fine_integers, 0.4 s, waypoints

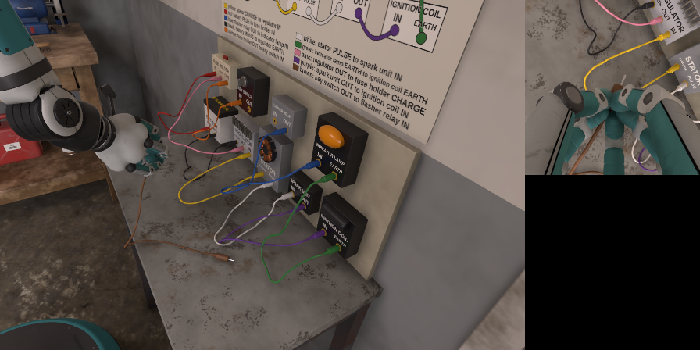R 481 -155 167, 70 23 -67, 11 -97 -23, 7, tips 0 -12 146, 9 -3 145, 7 9 146, -5 11 146, -10 -5 146. Base. Camera 216 -711 553, 59 55 -59, 71 -70 5
48147,-15450,16725,-26633,-165,-11197,748,0,-1215,14612,898,-329,14479,702,890,14612,-517,1053,14592,-1006,-490,14586,0,0,0

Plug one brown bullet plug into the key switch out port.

49309,-10257,16204,-26403,-869,-11020,0,0,-615,14312,298,-129,14179,202,190,14112,-217,253,14192,-306,-88,14186,-9,1,1
